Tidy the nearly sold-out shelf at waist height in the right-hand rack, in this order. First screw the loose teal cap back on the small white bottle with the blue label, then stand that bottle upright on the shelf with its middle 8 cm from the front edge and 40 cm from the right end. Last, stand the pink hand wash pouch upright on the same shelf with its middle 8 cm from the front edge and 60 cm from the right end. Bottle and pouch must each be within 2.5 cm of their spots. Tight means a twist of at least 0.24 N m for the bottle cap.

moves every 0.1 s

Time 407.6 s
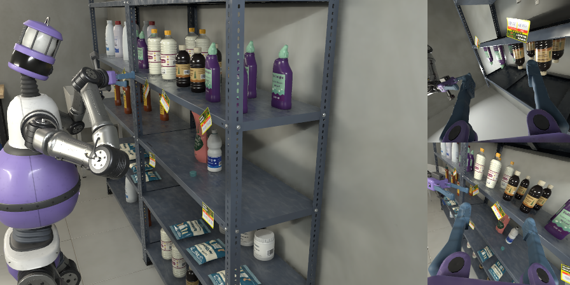C519 R409562638533507594594493467100e419612533 L390585704589507456545501590100e310645766

R500500500500500500460
R504507502500498500500
R512518506499496501500
R519529509498494501500
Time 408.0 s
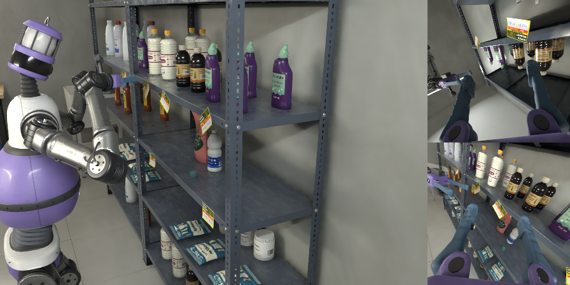C519 R413568640529509595596494471065e418616532 L390585704589507456545501590100e310645766

R523536511498492501500
R525540512498492502500
R526541513498492502500
R526541513497491501500
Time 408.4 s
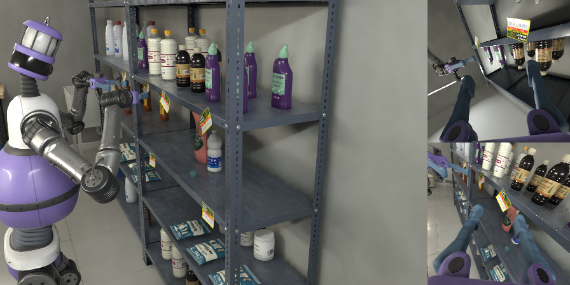C519 R424586645516512598599495485060e412629529 L390585704589507456545501590100e310645766

R526542513497492501500
R525542513497494501500
R525542512497496501500
R524542512
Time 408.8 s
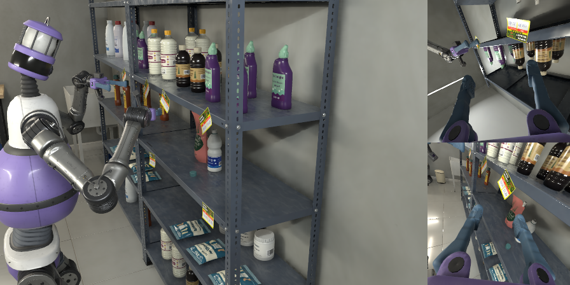C519 R435605651507516598600497493060e410639533 L390585705589507456544501590100e310645766

R523543512497501501500
R523544511497504501500
R522544511498507501500
R521545511497509501500
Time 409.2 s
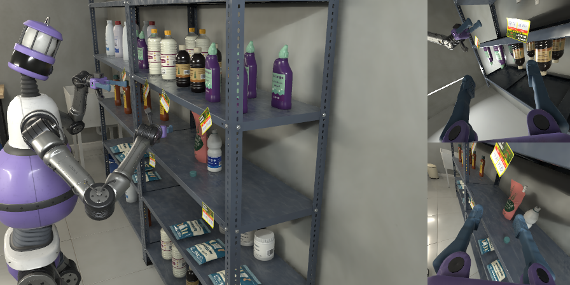C519 R445625656514520597599498487060e408647536 L390585704589507456544501590100e310645766

R521546510497512501500
R521546510498513501500
R521546510498513501500
R521545510498514501500
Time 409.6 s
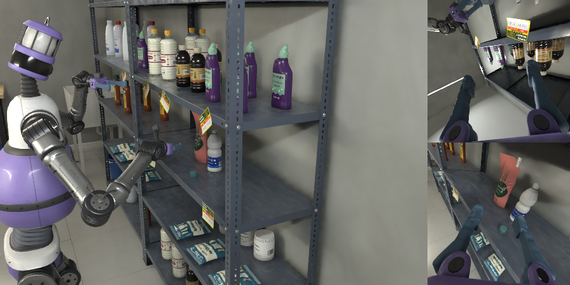C519 R455645661531523592595498468060e404655541 L390585704589507456544501590100e310645766

R520545510498514502500
R520545510498514502500
R520545509498513501500
R518540508499512501500
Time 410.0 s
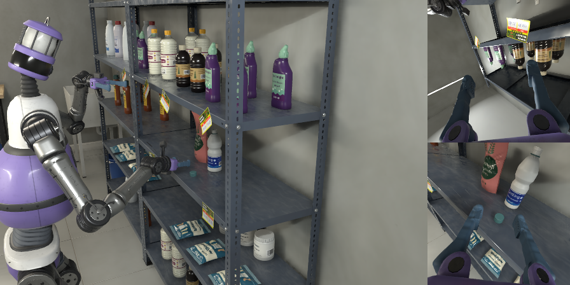C519 R463665665548526584587499450060e396668552 L390585705589507456544501590100e310645766

R515533507499510501500
R509520504499507501500
R504508501
hold
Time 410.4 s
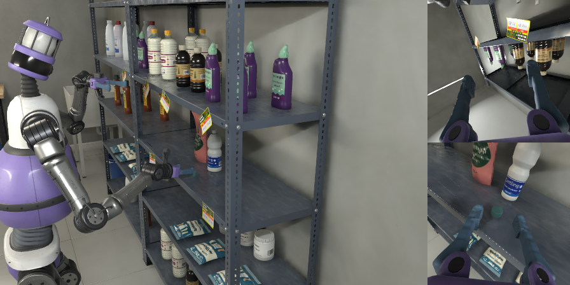C519 R467673667554528579583500444060e391674560 L390585705589507456544501590100e310645766

hold
hold
hold
R506505509
R513510519
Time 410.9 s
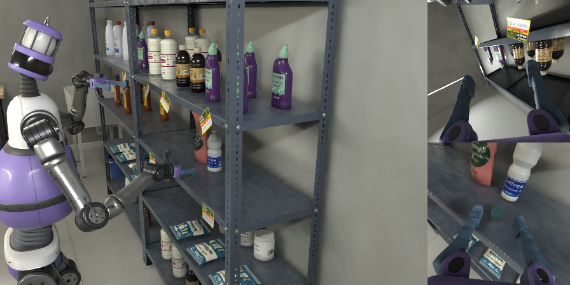C519 R469674670554528579582500443060e392674561 L390585704589507456544501590100e310645766

R516513524
R516513524
R513511519
R509508513
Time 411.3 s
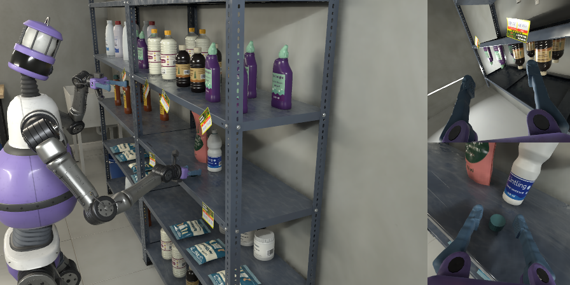C519 R475680679554528579583500444060e396673572 L390585704589507456544501590100e310645766

R504504507
hold
R500500500
R500500500500500500460
R500500500500500500460
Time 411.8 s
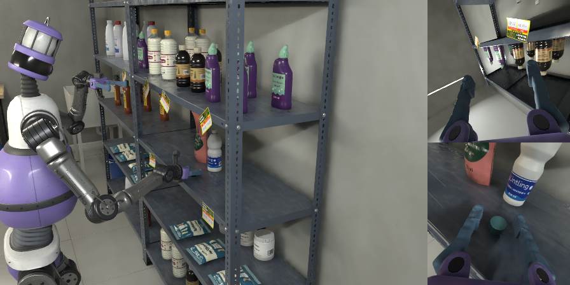C519 R476680680554528579583500444060e397673574 L390585705589507456544501590100e310645766

R500500500500500500460
R500500499500500500460
R500500499500500500467
R500501500
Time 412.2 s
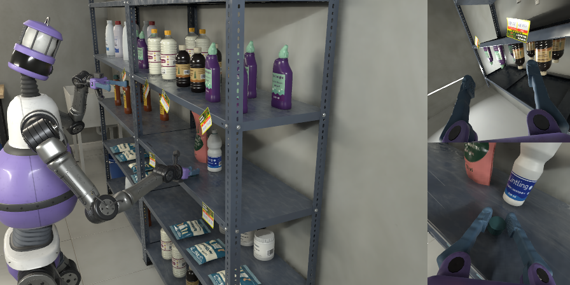C519 R476680680554528579583500444026e397673573 L390585704589507456545501590100e310645766

hold
hold
R501487500
R502471501
R507459504500502500500e511492508
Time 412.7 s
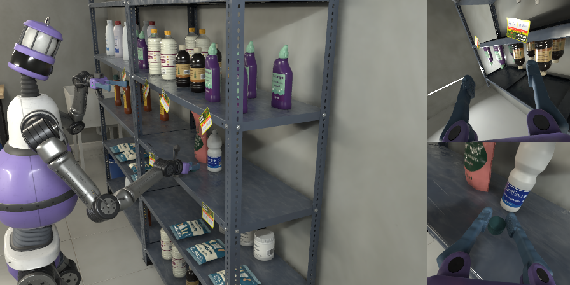C519 R476672681555528579582500443026e398672574 L390585704589507456545501590100e310645766

R512454506500503500500
R515453507500503500500
R516454508500504500500
R517453509500504500500
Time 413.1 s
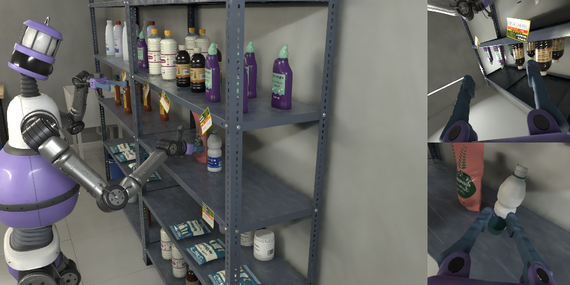C519 R483651684559528576579500439026e405667582 L390585704589507456544501590100e310645766

R517453508500504500500
R517453508500504500500
R519456510500504500500
R524468518500501500500
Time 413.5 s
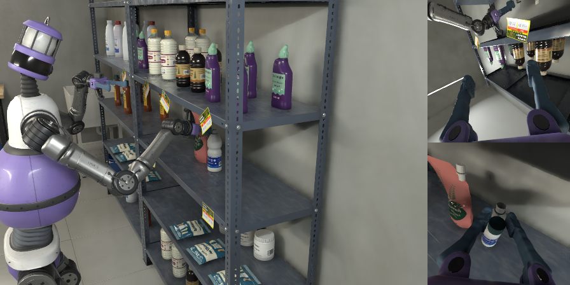C519 R492631689563528573576500435026e413656592 L390585704589507456544501590100e310645766

R527482525500498500500
R524493523500497500500
R517500517
R508502509501499499500
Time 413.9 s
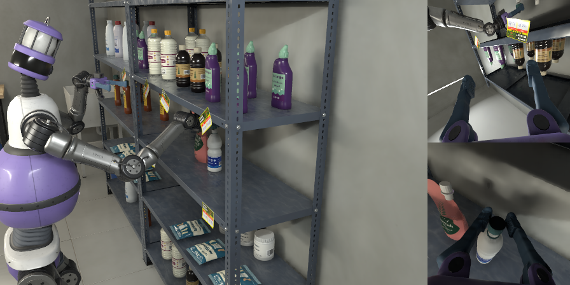C519 R501628698560528575578500437026e419645601 L390585705589507456544501590100e310645766

hold
hold
hold
R501501500
R501502500
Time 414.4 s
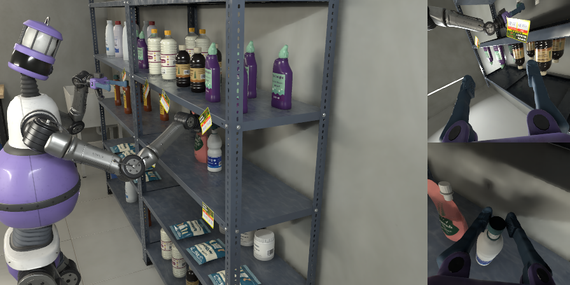C519 R501628698560527575578500438026e419645602 L390585705589507456544501590100e310645766

R501503500
R501505500
R500506500
R500506500
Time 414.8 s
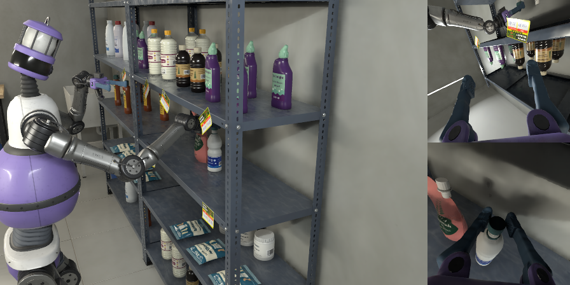C519 R502630698560527575578500438026e419645601 L390585704589507456545501590100e310645766

R500506499499499501500
R500508500
R501500500500500500500
hold
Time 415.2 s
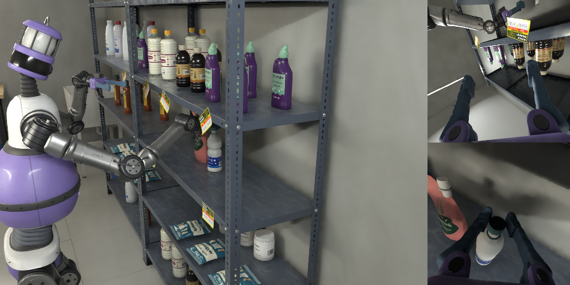C519 R501630698560527576579500438026e419645601 L390585704589507456545501590100e310645765

hold
hold
R500501500
hold
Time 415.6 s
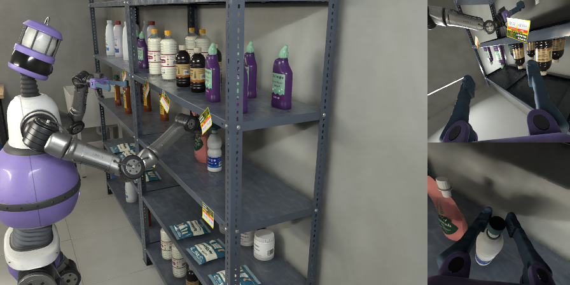C519 R502630698560527576579500438026e419645601 L390585704589507456545501590100e310645766

R500500500
R500499500500500501500
R500498500
R499498500
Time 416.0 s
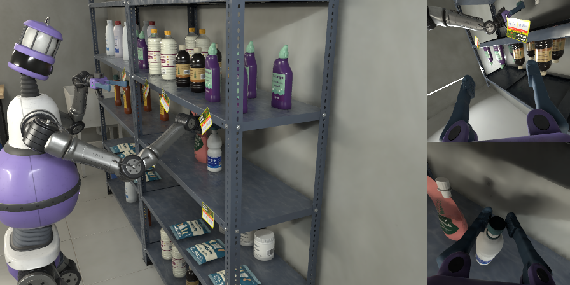C519 R502630698559528575578500438026e419645601 L390585705589507456545501590100e310645766

hold
hold
R500501500
R500503500
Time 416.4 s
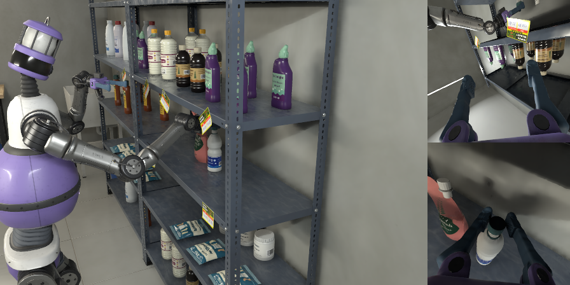C519 R501630698559528576579501438026e419645601 L390585704589507456545501590100e310645766

R500504500
R500505500
R500505500
R500504500
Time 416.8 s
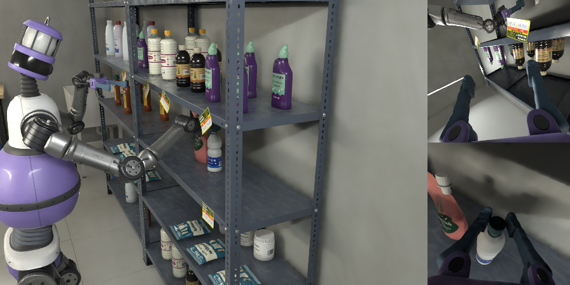C519 R501632698559528576579500438026e418646601 L390585704589507456545501590100e310645766

R500504500
R500504500
R500504500
hold
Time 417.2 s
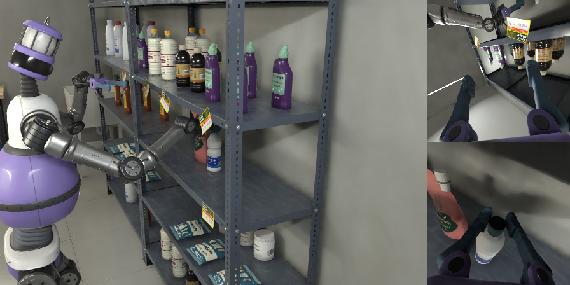C519 R501633698560527575578499438026e418646601 L390585704589507456545501590100e310645766

hold
R500503500500500501540 L501500500497500502500
R500503500500500501540 L501500500482499509500
R500505500500500501540 L500500500467497516500
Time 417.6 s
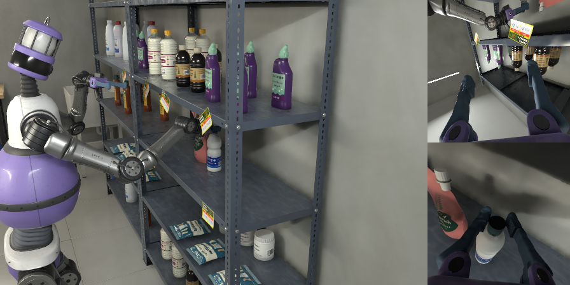C519 R501634698560528575578499438039e418646601 L390585705589507455542522588100e312646765

R501515500500500501540 L500501500461497520500
R500526500500499501540 L500500500460497520500
R500538501500498501533 L500500500459496520500
R501544501 L500500500459497521500
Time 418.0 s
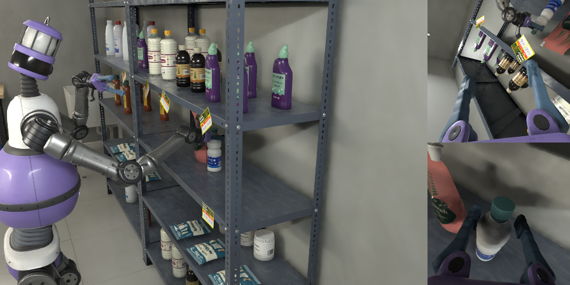C519 R501647698558529576580500439067e416649600 L390585704589507456522580556100e317651760

R500546500499499501500 L501500500459497521500
R501548499498499501500 L501500500460497520500
R501539500499498500500 L501500500460497520500
R500526500500499500460 L500500500460497521500
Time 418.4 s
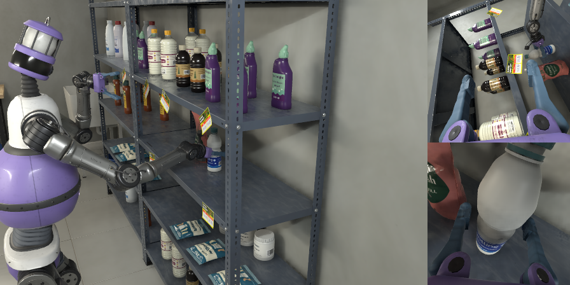C519 R502665698556531577581500441100e414653599 L390585705589507455491600498100e323655754

R500513500500500500460 L499500500460496521500
R499504501500500500460 L500500500462496519500
R500500500500500500460 L501500500477498511500
R500500499500500500460 L500500500492500504500
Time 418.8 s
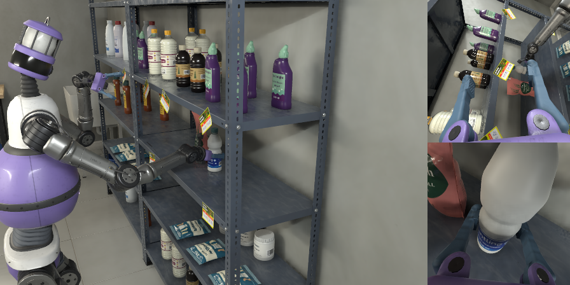C519 R501667698556530577581500441065e414654599 L390585705589507455471585455100e328658749

R500500499500500500490 L500500500499500501500
R501500499500500501490
R501500499500500501490
hold
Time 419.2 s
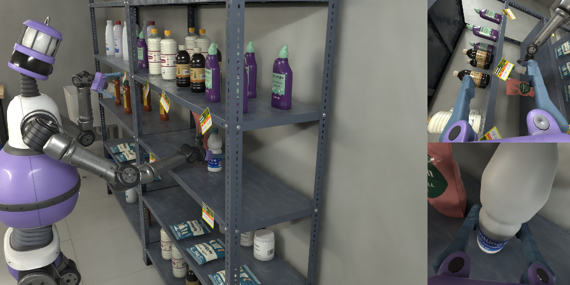C519 R501667698556531577581501441065e414653599 L390585705589507456471584455100e328657749

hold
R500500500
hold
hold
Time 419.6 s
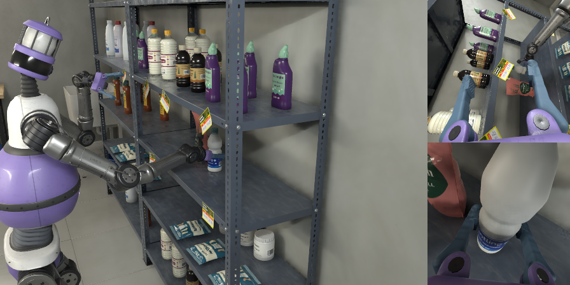C519 R501667698556531577581500441065e414653599 L390585705589507456471584455100e328657749

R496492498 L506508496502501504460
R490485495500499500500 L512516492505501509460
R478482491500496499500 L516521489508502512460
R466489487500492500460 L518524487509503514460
